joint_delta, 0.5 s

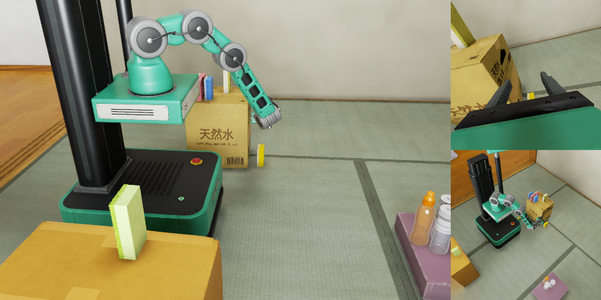R joints -28 83 36 37 -59 -12 -58, 411 508 294, -4 92 -38, 100 5 0, 74. Torso joints 180. Camera 472 -1168 995, -13 88 -46, 99 13 -3

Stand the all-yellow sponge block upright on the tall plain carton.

R500490504508500499499500 T469
